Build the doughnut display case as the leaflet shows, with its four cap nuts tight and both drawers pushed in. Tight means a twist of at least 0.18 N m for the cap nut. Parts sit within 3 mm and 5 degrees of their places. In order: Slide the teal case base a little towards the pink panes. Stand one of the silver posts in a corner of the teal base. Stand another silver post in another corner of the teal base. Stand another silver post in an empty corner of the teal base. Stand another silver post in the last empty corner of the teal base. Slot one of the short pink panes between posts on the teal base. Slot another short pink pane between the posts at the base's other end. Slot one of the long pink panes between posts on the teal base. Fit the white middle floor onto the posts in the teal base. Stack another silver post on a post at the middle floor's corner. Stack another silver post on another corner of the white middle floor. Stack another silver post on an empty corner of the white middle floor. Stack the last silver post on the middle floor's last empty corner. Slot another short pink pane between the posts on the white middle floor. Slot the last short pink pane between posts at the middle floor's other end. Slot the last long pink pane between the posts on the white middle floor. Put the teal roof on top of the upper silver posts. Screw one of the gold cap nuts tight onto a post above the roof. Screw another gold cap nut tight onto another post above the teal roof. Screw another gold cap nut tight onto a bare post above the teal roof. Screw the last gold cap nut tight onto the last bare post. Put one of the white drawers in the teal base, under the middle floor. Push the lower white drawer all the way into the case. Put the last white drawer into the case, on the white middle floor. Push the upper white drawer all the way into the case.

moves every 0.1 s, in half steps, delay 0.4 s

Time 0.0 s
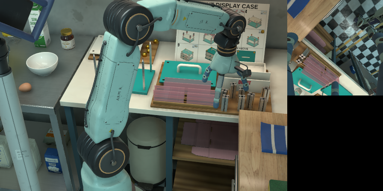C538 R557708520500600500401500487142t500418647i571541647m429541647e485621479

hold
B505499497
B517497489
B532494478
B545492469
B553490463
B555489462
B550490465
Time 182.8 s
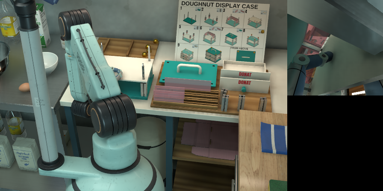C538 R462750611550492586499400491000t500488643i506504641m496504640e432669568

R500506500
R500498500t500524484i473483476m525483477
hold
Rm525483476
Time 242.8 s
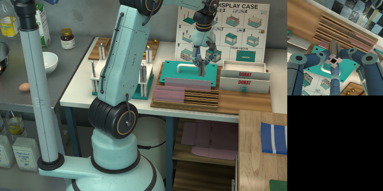C538 R544721587500600500403500526020t500483644i516509645m483509645e490625527

R433478545500494502500
R433478545500496502500i477492487m524491486
R433476543500496502500
R430480539500496502500
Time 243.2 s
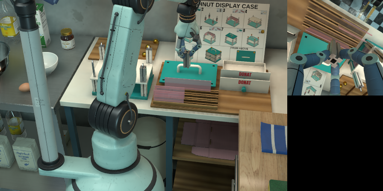C538 R529716597501600500402501522020t500483644i516509645m484509645e485624528

R430484535502496502500i485493491m518488488
R427490523502494500500t500514493i487493493m516486489
R425494513
R422500503500496502500i487494493m516485489
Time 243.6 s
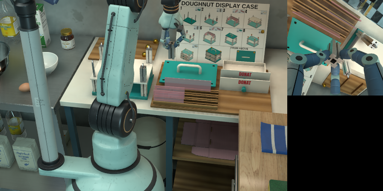C538 R515711606500600500402500519014t500483644i509508642m490512644e481624530

R422504495500496502500
R417506493500496502500m515484489
R415502494500496502500
R417500493500496500500i488493493m515483488
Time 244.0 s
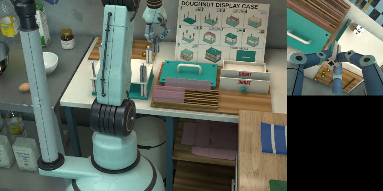C538 R499710611501600500401501516013t500483644i509507643m490512644e476623529

R416502496500496500500
R416502496500496502500m515482488
R417502493500496502500
R417502493500496502500i489494494m514482488
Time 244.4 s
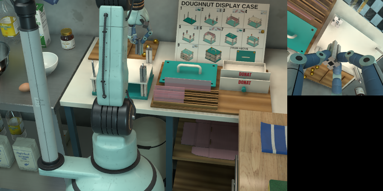C538 R481710609500600500401500512013t500483644i509507643m489511644e471622526

R417504493500496502500
R417504493500496502500
R420504495500496502500t500516492i491494494m514481488
R428502497500496500500
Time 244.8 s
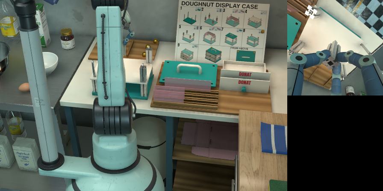C538 R463711608500600501400500510013t500482645i508507643m488510644e467621525

R438502498500496500500
R452502497i492494495m514480488
R466502496
R484500497
